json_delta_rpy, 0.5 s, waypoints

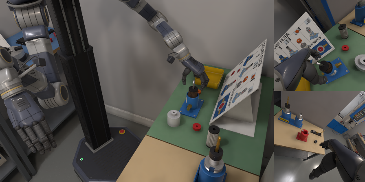R 443 -393 329, 0 0 -100, 100 0 0, 96, tips 15 -12 123, 21 106 124, 4 106 125, -13 107 122, -28 104 102. L 463 291 141, -1 0 -100, -93 -37 1, 71, tips 15 -4 124, 24 -89 126, 6 -90 125, -10 -40 66, -21 -39 59. Base. Camera 992 -455 838, -62 47 -63, 65 75 -7

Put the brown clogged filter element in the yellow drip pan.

{"right": {"position": {"x": -0.2, "y": 0.1, "z": 0.1}, "rotation": {"roll": 0.1, "pitch": 0.0, "yaw": 0.0}}, "left": {"position": {"x": 1.6, "y": -3.1, "z": -11.9}, "rotation": {"roll": -0.1, "pitch": -0.1, "yaw": -0.1}, "grip": 0.67, "thumb": {"thumb_x": 0.0, "thumb_y": -6.0, "thumb_z": 1.0}, "index": {"index_x": -1.0, "index_y": 4.0, "index_z": 0.0}, "middle": {"middle_x": 0.0, "middle_y": 4.0, "middle_z": 0.0}, "ring": {"ring_x": 0.0, "ring_y": -0.1, "ring_z": -0.5}, "little": {"little_x": 0.7, "little_y": -0.3, "little_z": 0.2}}, "base": {"forward": 0.0, "left": -0.1, "turn_left": 0.0}}
